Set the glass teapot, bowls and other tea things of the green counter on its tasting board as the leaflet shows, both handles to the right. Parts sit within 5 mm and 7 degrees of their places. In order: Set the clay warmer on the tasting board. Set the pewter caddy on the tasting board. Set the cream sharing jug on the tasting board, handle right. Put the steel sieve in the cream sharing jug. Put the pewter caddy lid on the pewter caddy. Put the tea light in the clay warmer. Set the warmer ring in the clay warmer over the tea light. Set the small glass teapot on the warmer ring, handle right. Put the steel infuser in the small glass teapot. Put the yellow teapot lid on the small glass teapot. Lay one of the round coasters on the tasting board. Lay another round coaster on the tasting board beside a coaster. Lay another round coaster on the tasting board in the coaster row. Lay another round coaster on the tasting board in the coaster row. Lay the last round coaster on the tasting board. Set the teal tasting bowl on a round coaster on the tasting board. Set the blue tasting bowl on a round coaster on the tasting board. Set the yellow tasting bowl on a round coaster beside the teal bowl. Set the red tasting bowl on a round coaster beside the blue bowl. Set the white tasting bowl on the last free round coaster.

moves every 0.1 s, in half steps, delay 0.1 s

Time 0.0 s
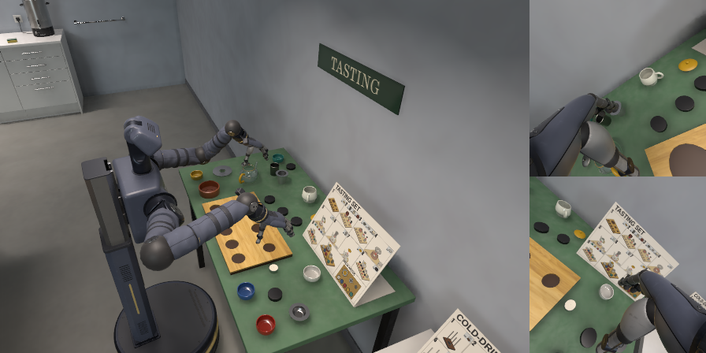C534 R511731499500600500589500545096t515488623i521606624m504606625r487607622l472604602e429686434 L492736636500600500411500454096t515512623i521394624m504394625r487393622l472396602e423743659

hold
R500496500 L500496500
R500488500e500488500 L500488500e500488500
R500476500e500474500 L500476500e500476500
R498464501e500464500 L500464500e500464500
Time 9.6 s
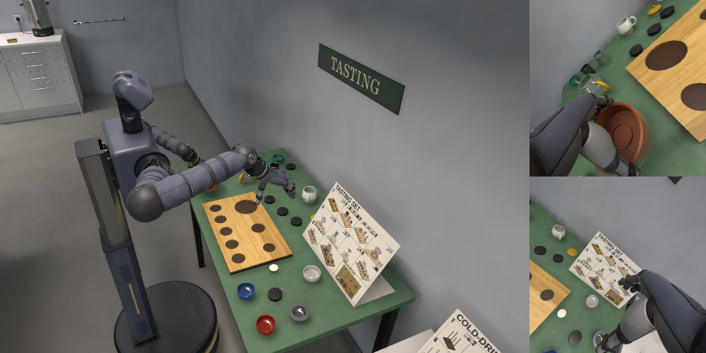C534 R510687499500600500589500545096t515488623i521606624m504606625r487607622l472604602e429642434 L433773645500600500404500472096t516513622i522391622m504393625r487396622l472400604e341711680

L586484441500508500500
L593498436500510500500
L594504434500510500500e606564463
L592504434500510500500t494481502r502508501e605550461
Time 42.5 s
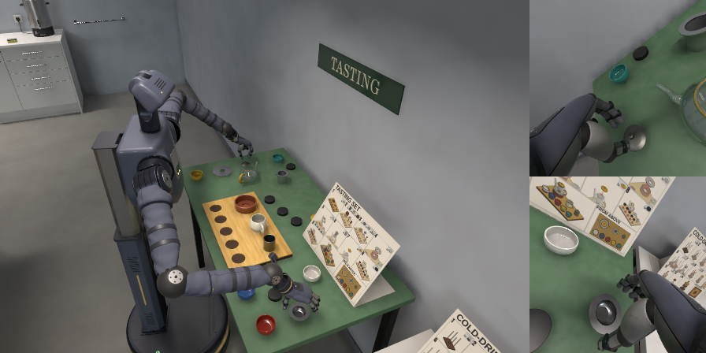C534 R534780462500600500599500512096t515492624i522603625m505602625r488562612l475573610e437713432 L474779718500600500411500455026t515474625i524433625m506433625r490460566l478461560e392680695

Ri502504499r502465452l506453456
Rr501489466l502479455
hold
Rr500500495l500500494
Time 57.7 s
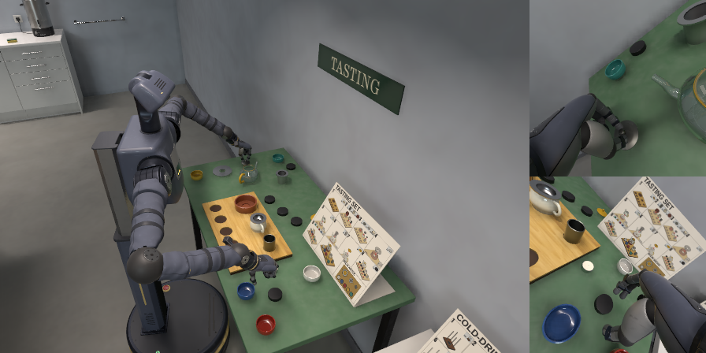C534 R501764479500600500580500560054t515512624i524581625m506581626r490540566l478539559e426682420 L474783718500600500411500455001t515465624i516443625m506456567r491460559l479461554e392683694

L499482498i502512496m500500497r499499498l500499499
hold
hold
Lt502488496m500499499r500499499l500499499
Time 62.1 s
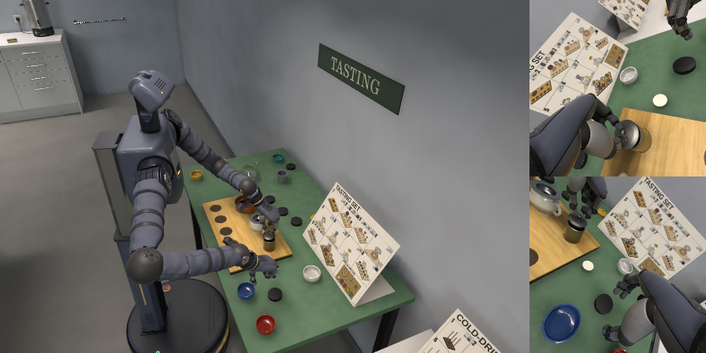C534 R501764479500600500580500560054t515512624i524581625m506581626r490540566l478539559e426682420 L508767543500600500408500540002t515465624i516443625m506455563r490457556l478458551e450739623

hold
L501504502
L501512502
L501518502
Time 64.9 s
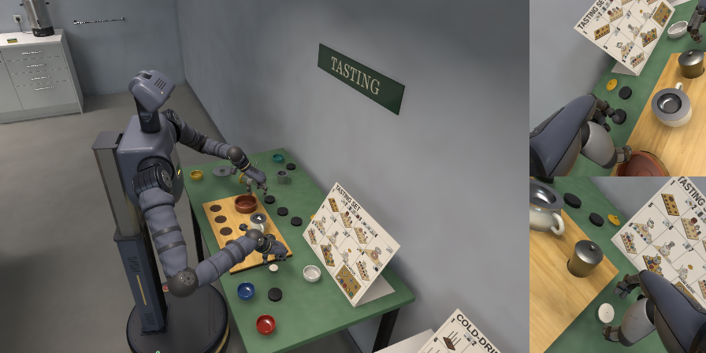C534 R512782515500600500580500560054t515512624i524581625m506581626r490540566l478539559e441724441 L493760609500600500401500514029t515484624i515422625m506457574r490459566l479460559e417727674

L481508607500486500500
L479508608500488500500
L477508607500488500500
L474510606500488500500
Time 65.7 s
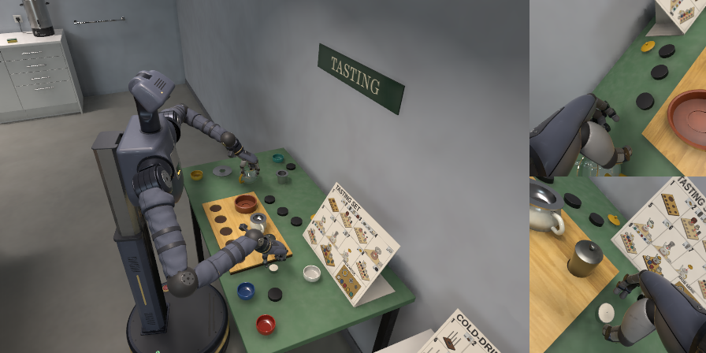C534 R512782515500600500580500560054t515512624i524581625m506581626r490540566l478539559e441724441 L483763652500600500400500496029t515484624i515422625m506457574r490459566l479461559e393687694

L449510592500488500500
L441510589500488500500e502382495
L433508584500488500500e491412489
L425508580500486500500
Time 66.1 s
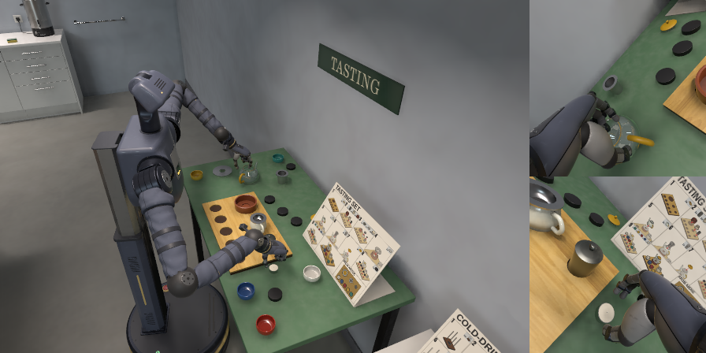C534 R512782515500600500580500560054t515512624i524581625m506581626r490540566l478539559e441724441 L471766672500600500401500487029t515484624i515422625m506457574r490459566l479461559e392661694

L417516573500486500500
L415522567500488500500
L412532560501490502500
L411538552501490502500
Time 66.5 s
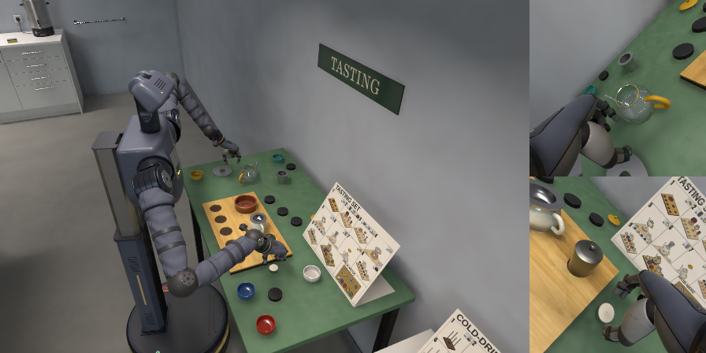C534 R512782515500600500580500560054t515512624i524581625m506581626r490540566l478539559e441724441 L454769688500600500402500478029t515484624i515422625m506457574r490459566l479461559e382657691

L410542543500490500500
L414544537500492500500
L438548523501494502500
L465548510
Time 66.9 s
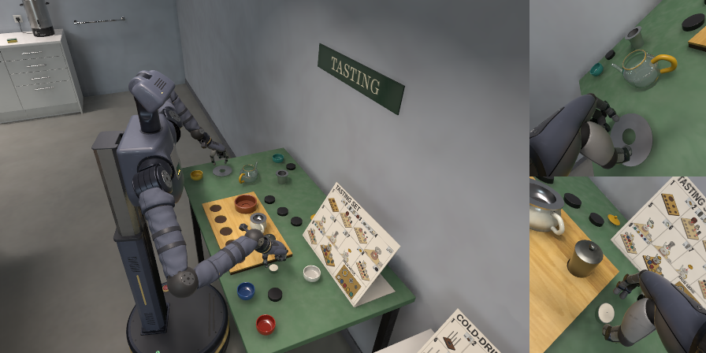C534 R512782515500600500580500560054t515512624i524581625m506581626r490540566l478539559e441724441 L436778697500600500404500472029t515484624i515422625m506457574r490459566l479461559e370664689

L486530503
L498510501500500500500
hold
hold
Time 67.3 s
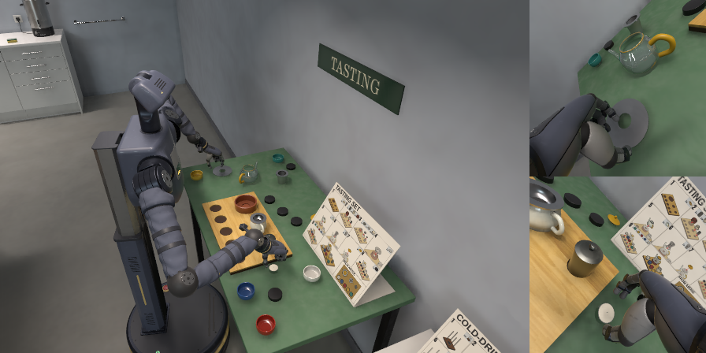C534 R512782515500600500580500560054t515512624i524581625m506581626r490540566l478539559e441724441 L433784698500600500404500471029t515484624i515422625m506457574r490459566l479461559e370667690

hold
hold
R500518500
R499536498
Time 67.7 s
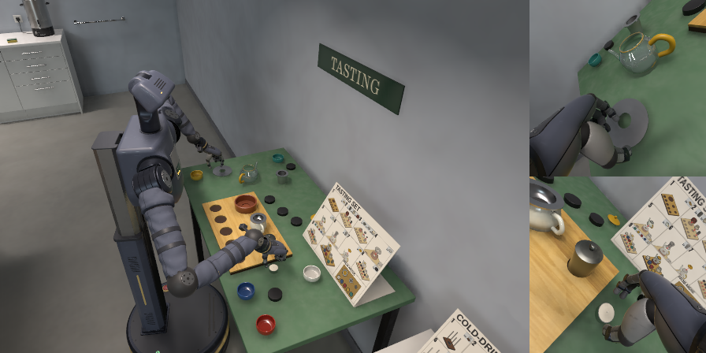C534 R512782515500600500580500560054t515512624i524581625m506581626r490540566l478539559e440724441 L433783698500600500404500471029t515484624i515422625m506457574r490459566l479461559e370667690

R497540499
R499534498
R500520500
hold
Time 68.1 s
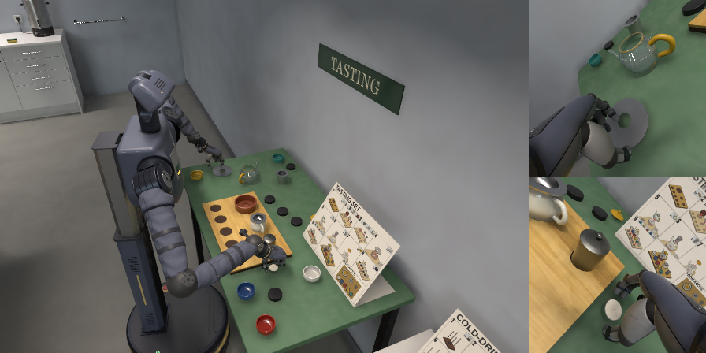C534 R512790515500600500580500560054t515512624i524581625m506581626r490540566l478539559e440727443 L433783698500600500404500471029t515484624i515422625m506457574r490459566l479461559e370667690

hold
Rt500505500i500496500m500495500
Rt500512500i500488500m500488500
Rt500512500i500488500m500488500
Rt500511500i500488500m500489500
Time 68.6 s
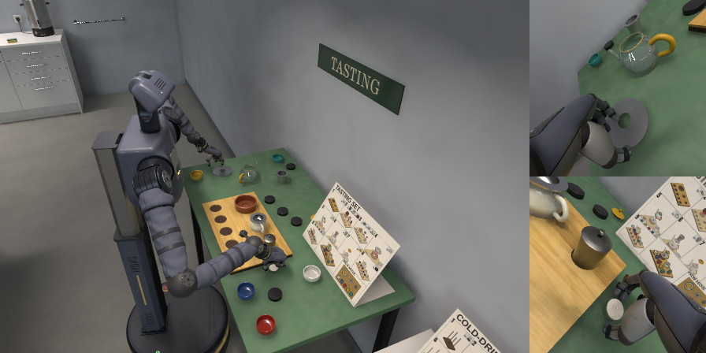C534 R512790515500600500580500560039t515520624i524574625m506573626r490540566l478539559e440727443 L433783698500600500404500471029t515484624i515422625m506457574r490459566l479461559e370667690

Rt500501500i500495500m500499499
Rt500502500i500500499m500498499
Rt500508498i499499499m500496498r500500498l501500499
Rt501513497i499496499m500494498r500500497l501500497
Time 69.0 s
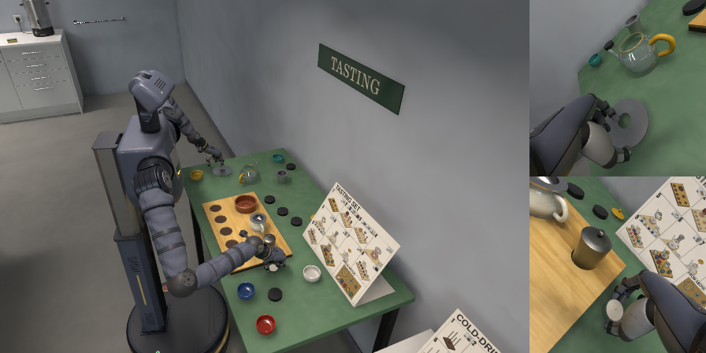C534 R512790515500600500580500560034t515521625i524569625m506570625r490540566l478539559e440727443 L433783698500600500404500471029t515484624i515422625m506457574r490459566l479461559e370667690

R500498500t501513497i499495499m500494498
R500484500t501513497i499493499m500492498r500500497l501501497
R500470500r500500497
R500460500l501501498
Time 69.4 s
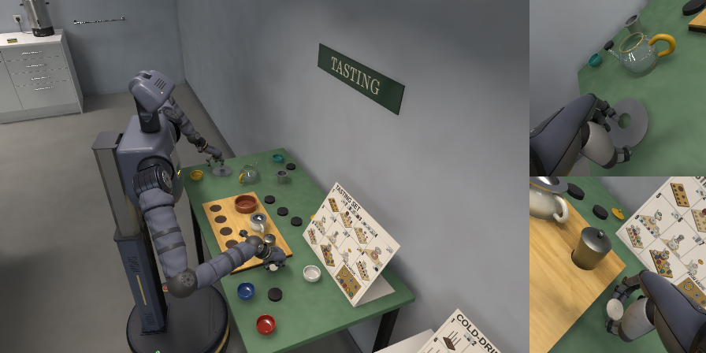C534 R512788515500600500580500560032t516523624i524569625m506569626r490540562l479540556e440726442 L433783698500600500404500471029t515484624i515422625m506457574r490459566l479461559e370667690

R500460500r500501497l500500498
R499474498
Rr500501497l500500498
hold
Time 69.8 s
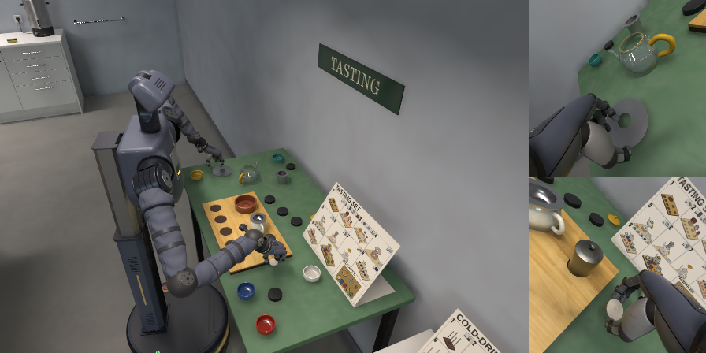C534 R512781515500600500580500560032t516523624i523569625m506569626r490541559l479540554e440724440 L433783698500600500404500471029t515484624i515422625m506457574r490459566l479461559e370667690

hold
R498474505t500513497r500501498l500501499
R495446515500498500500
R489428537
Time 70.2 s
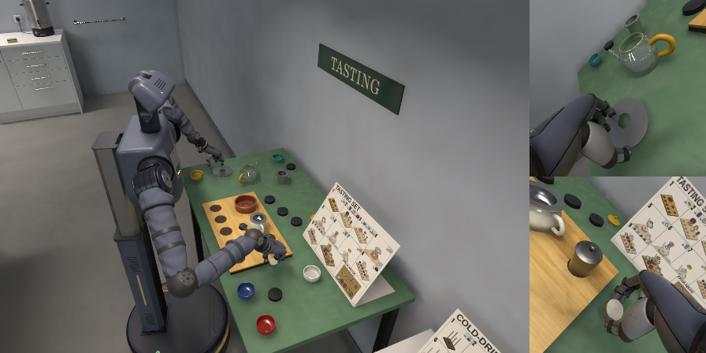C534 R512777516500600500580500560032t515523624i523569625m506569626r490542557l478541552e441722440 L433783698500600500404500471029t515484624i515422625m506457574r490459566l479461559e370667690

R479428560500496500500
R473438582501496502500
R470456595501496502500
R466476601500494500500
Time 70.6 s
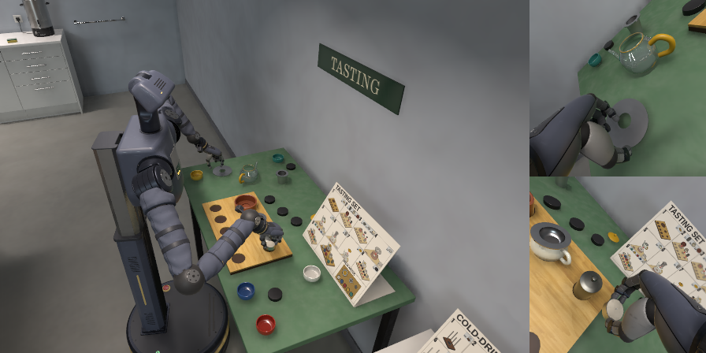C534 R506763533500600500578500562032t515523624i523569625m506569626r490542556l478541551e449727448 L433783698500600500404500471029t515484624i515422625m506457574r490459566l479461559e370667690

R464490603500494500500
R464500603500494500500
R467506604500494500500
R465508605500494500500
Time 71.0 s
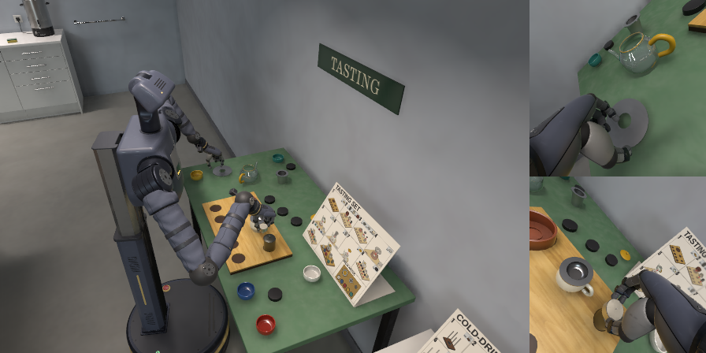C534 R500762552500600500576500565032t515523624i523569625m506569626r490542556l478541551e455736466 L433783698500600500404500471029t515484624i515422625m506457574r490459566l479461559e370667690

R464508603500496500500
R464506603500496500500e517520590
R464506603500494500500
R464506603502494499500
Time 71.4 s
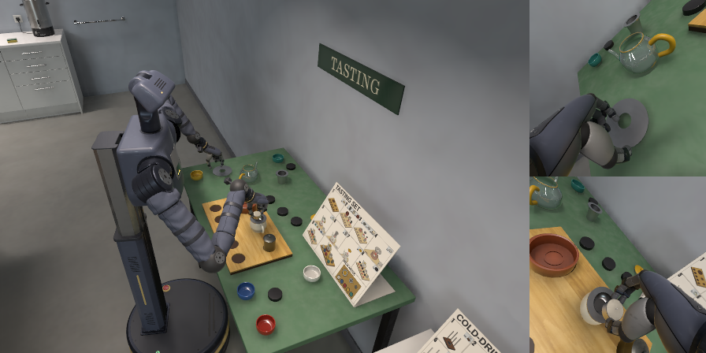C534 R491764578500600499573501568032t515523624i523569625m506569626r490542556l478541551e459741486 L433783698500600500404500471029t515484624i515422625m506457574r490459566l479461559e370666690

R465506605502494499500
R465506605500494500500
R466508602500494500500
R466514596e497494581
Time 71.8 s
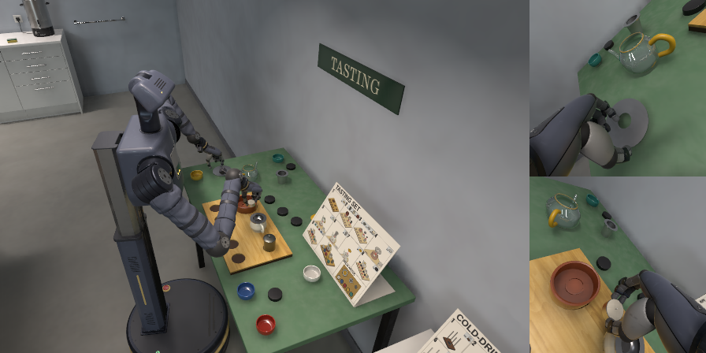C534 R485765598499600499570501571032t515523624i523569625m506569626r490542556l478541551e459742507 L433783698500600500404500471029t515484624i515422625m506457574r490459566l479461559e370666690

R470522586502496499500e513480564
R480536556e521478535
R490542528e518484512
R497530508e511494500
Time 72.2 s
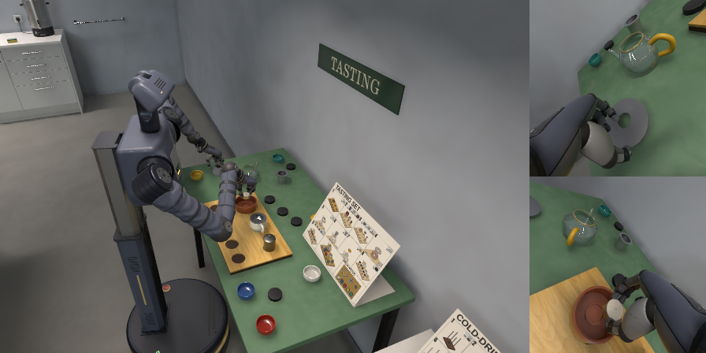C534 R480772614500600499569500573032t515523624i523569625m506569626r490542556l478541551e462738516 L433784698500600500404500471029t515484624i515422625m506457574r490459566l479461559e370667690

hold
hold
hold
R499512498
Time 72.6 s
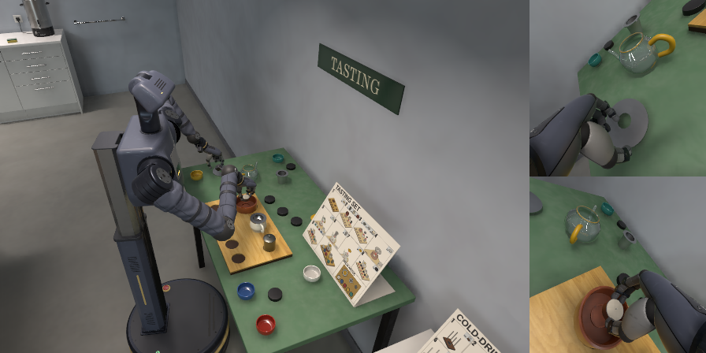C534 R479774614500600500569500573032t515523624i523569625m506569626r490542556l478541551e463738516 L433783698500600500404500471029t515484624i515422625m506457574r490459566l479461559e370667690

R499524498e507494495
R499532498e515488494
R502532499e517486495
R502532499e514490497
